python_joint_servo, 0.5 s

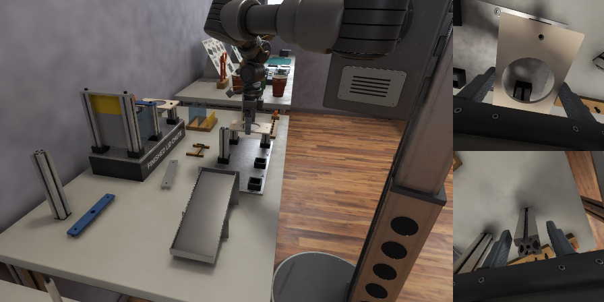R joints 94 36 -120 81 -63 7 -44, 574 -350 902, 0 -1 -100, 0 -100 1, 58. L joints 91 -16 -116 81 -64 5 26, 441 -85 892, 0 0 -100, 30 -95 0, 99. Torso joints 798. Base. Camera 13 800 1301, 46 -75 -47, -85 -52 1
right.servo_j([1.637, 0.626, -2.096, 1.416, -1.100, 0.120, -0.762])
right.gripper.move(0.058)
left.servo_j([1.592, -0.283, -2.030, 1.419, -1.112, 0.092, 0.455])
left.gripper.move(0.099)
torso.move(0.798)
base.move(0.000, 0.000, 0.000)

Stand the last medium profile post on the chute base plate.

right.gripper.move(0.001)
left.servo_j([1.591, -0.284, -2.032, 1.418, -1.113, 0.092, 0.455])
left.gripper.move(0.089)
